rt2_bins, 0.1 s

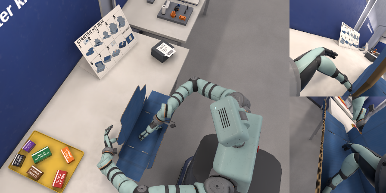R 492 -8 798, 2 2 -100, 58 82 2, 81, tips 13 -31 89, 18 110 90, 4 110 91. L 659 84 873, -31 -90 -31, -94 33 -2, 81, tips 12 14 100, 18 -89 104, 3 -90 105. Base. Camera 321 509 2137, 19 -47 -86, -92 -38 0

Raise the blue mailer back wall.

0 128 128 128 128 128 128 0 128 128 128 128 128 128 128 128 128 131 129 128 125 130 131 0 128 128 128 128 128 128 128 128 128 128 128 128
